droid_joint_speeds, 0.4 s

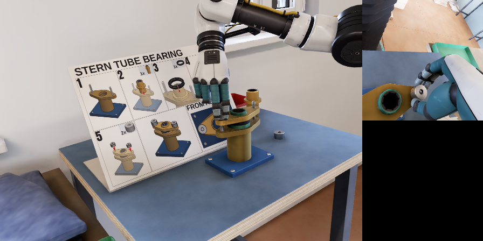R joints 20 36 92 76 -110 -79, 412 -337 145, 0 0 -100, -9 100 0, 23, tips 16 27 124, 24 64 126, 6 65 125, -10 43 56, -22 42 51. Torso joints 457. Base. Camera 340 350 383, 22 -91 -34, -98 -20 -9

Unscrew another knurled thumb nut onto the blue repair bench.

[0.00, 0.00, 0.00, 0.01, 0.00, 0.00, 0.57, -0.002, -0.018, 0.000, 0.000, 0.027, 0.000, 0.000, 0.023, 0.000, 0.000, -0.005, 0.014, -0.001, -0.005, 0.011, 0.000, 0.000, 0.000, 0.000]
